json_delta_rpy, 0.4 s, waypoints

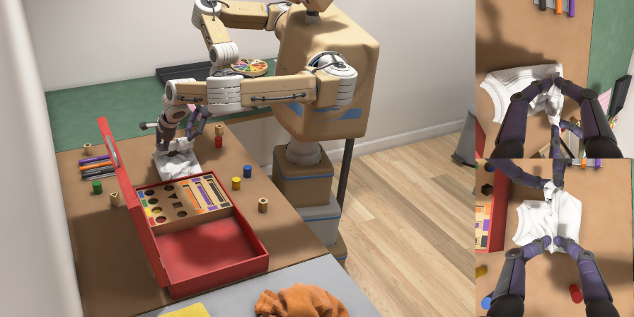R 402 -32 112, 51 14 -85, 27 -96 0, 2, tips 0 -13 145, 0 5 147. L 502 3 111, 26 -51 -82, 19 -81 56, 0, tips 0 7 146, 0 -10 146. Base. Camera 443 1320 905, -13 -83 -55, -99 15 1

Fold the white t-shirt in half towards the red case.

{"right": {"position": {"x": -9.9, "y": 33.8, "z": -25.2}, "rotation": {"roll": -0.3, "pitch": 1.4, "yaw": 0.0}, "grip": 0.00, "thumb": {"thumb_x": 0.0, "thumb_y": 14.3, "thumb_z": -6.5}, "index": {"index_x": 0.0, "index_y": -25.1, "index_z": -14.6}}, "left": {"position": {"x": -8.0, "y": 31.8, "z": -22.9}, "rotation": {"roll": 6.4, "pitch": 1.4, "yaw": 0.6}, "thumb": {"thumb_x": 0.0, "thumb_y": -16.7, "thumb_z": -8.7}, "index": {"index_x": 0.0, "index_y": 22.7, "index_z": -11.6}}, "base": {"forward": 0.0, "left": 0.1, "turn_left": 0.0}}
